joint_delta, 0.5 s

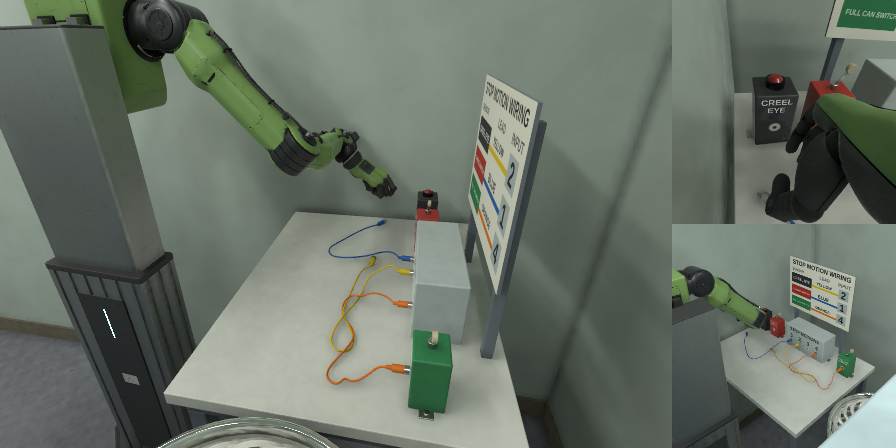R joints -6 44 91 -83 130, 394 -560 968, 38 -18 -90, -43 -90 0, 15, tips 17 26 106, 17 68 108, 6 43 74, -10 41 66. Torso joints 891. Base. Camera -676 -713 1406, 86 25 -45, 26 -96 -2

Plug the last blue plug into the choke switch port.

R501502502498500501t500499500i500500500m500500500r500500500 T464 B500500500
